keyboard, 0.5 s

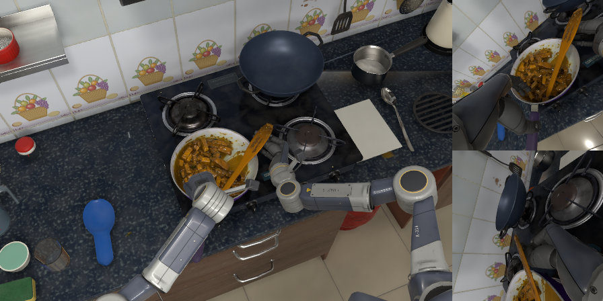R 66 1142 766, -73 0 68, 60 46 65, 0, tips 33 61 115, 20 44 123, 5 46 123, -12 48 121, -27 51 109. L -69 1107 541, 3 100 -1, 35 -2 -94, 65, tips 15 -7 125, 23 -87 125, 6 -86 125, -10 -40 66, -22 -39 59. Base. Camera 1351, -2 85 53, 100 2 0

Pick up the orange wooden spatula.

R> d1 w1 L> d27 r8 w58 k6 q13 l12 x21 thumb 0 -6 0 index 0 9 0 middle 0 5 0
